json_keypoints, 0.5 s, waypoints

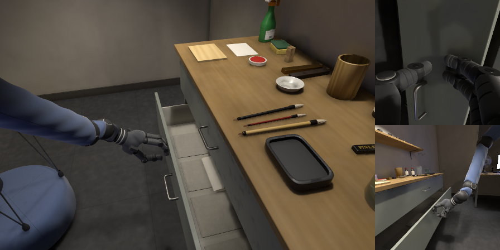R 790 -219 165, 76 -1 -65, 65 1 76, 19, tips 0 -22 177, 15 20 178, -15 20 177. Camera 738 -970 890, 17 77 -61, 97 -23 -2
{"arm": {"points": [698.7, -218.1, 242.8, 777.3, -218.9, 150.1, 802.5, -218.7, 179.5], "thumb": [0.0, -21.6, 176.8], "index": [15.2, 19.6, 177.8], "middle": [-15.2, 19.7, 177.3]}}

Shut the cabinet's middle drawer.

{"arm": {"points": [783.5, -218.2, 240.6, 867.4, -219.0, 152.3, 892.8, -218.8, 186.7], "thumb": [0.0, -21.9, 176.9], "index": [15.2, 23.6, 178.8], "middle": [-15.2, 23.7, 178.3]}}
